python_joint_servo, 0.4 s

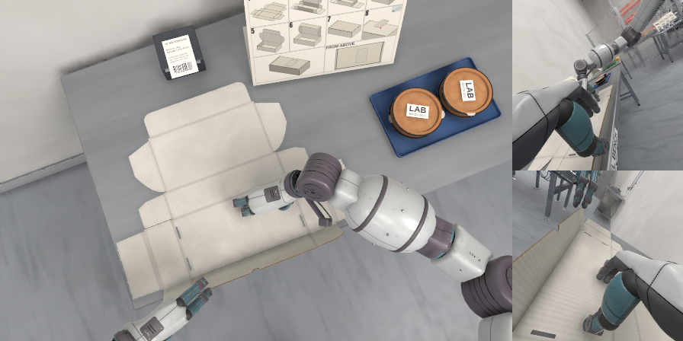R joints 90 34 -66 82 90 -64 -44, 790 -52 22, 2 0 -100, 15 99 1, 90, tips 21 3 153, 30 113 154, 6 114 154. L joints 84 72 -72 115 125 -30 -59, 624 195 98, 16 -41 -90, -33 84 -43, 62, tips 21 -17 153, 30 -99 155, 6 -99 154. Torso joints 421. Base. Camera 706 6 1079, 17 -6 -98, -33 -94 0
right.servo_j([1.562, 0.585, -1.150, 1.437, 1.565, -1.121, -0.766])
right.gripper.move(0.090)
right.move_thumb(0.021, 0.003, 0.153)
right.move_index(0.030, 0.113, 0.154)
right.move_middle(0.006, 0.114, 0.154)
left.servo_j([1.470, 1.260, -1.265, 2.007, 2.180, -0.531, -1.026])
left.gripper.move(0.062)
left.move_thumb(0.021, -0.017, 0.153)
left.move_index(0.030, -0.099, 0.155)
left.move_middle(0.006, -0.099, 0.154)
torso.move(0.421)
base.move(0.000, 0.000, 0.000)

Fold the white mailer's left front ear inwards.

right.servo_j([1.554, 0.580, -1.159, 1.424, 1.560, -1.120, -0.775])
right.gripper.move(0.092)
right.move_thumb(0.022, 0.002, 0.153)
right.move_index(0.030, 0.114, 0.154)
left.servo_j([1.143, 1.254, -1.034, 1.876, 2.773, -0.589, -1.701])
left.move_thumb(0.022, -0.017, 0.153)
